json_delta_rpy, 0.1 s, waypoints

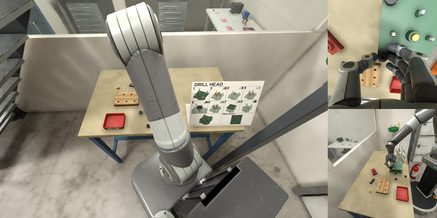R 528 -170 124, 0 0 -100, -87 50 0, 26, tips 0 -25 176, 30 22 178, 0 24 178, -30 22 178. Base. Head -36 55. Camera -1 114 795, 46 -34 -82, -59 -81 0

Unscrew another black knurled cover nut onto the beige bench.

{"arm": {"position": {"x": -0.1, "y": -0.4, "z": 0.2}, "rotation": {"roll": 0.0, "pitch": 0.0, "yaw": 6.3}, "grip": 0.07, "thumb": {"thumb_x": 0.0, "thumb_y": 5.6, "thumb_z": -2.1}, "index": {"index_x": 0.0, "index_y": -1.8, "index_z": -0.5}, "middle": {"middle_x": 0.0, "middle_y": -3.2, "middle_z": -0.5}, "ring": {"ring_x": 0.0, "ring_y": -1.8, "ring_z": -0.5}}, "base": {"forward": 0.2, "left": 0.0, "turn_left": -0.1}, "head": {"pan": 0.3, "tilt": 0.0}}
